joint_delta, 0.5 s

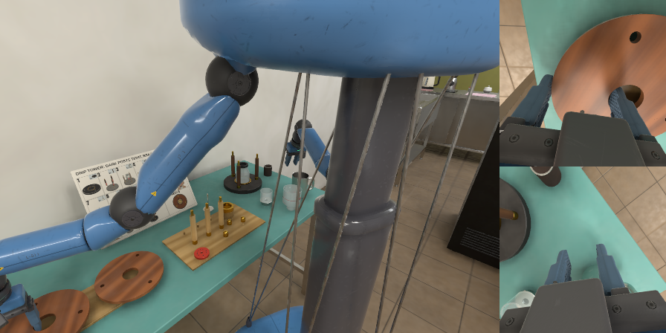R joints 5 10 105 1 -92 -1, 566 -256 146, 38 -2 -93, -6 -100 0, 37. L joints 88 36 48 0 -84 -72, 100 769 38, 0 0 -100, 27 -96 0, 79. Torso joints 662. Base. Camera -473 399 662, 84 -35 -41, -37 -93 1

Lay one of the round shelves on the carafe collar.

R500500499500500500500 L480399782570346529490 B500500500
